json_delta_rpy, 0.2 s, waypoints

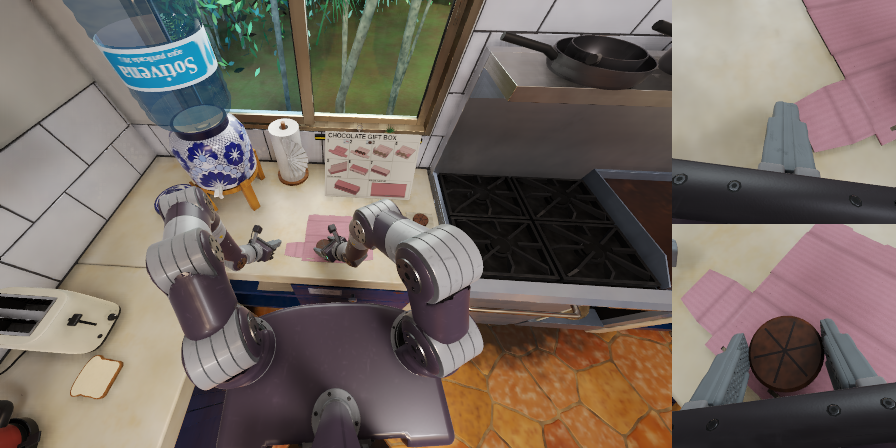R 448 29 51, 55 48 -69, 66 -75 0, 65. L 470 222 41, 61 -43 -67, -58 -82 0, 0. Base. Camera 14 -1 864, 55 -2 -83, -4 -100 0

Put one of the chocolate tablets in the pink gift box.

{"right": {"position": {"x": 3.7, "y": 50.3, "z": -1.2}, "rotation": {"roll": 0.0, "pitch": 0.0, "yaw": 7.5}, "grip": 0.59}, "left": {"position": {"x": 0.0, "y": 0.1, "z": -0.1}}, "base": {"forward": 0.0, "left": -0.1, "turn_left": 0.0}}
